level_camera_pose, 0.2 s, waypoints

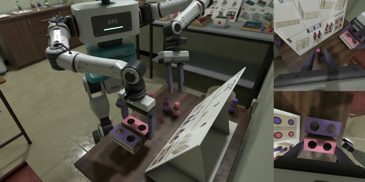R -19 525 488, 1 100 2, -78 -1 63, 111. L 147 452 636, 3 86 -51, -90 -19 -38, 42. Camera 582, -3 58 82, 100 5 0
R495631372501600502422499563111 L537613409503586449410481462042

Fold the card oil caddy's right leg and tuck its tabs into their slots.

R495631372501600502422499563101 L538618409509585448401499483042
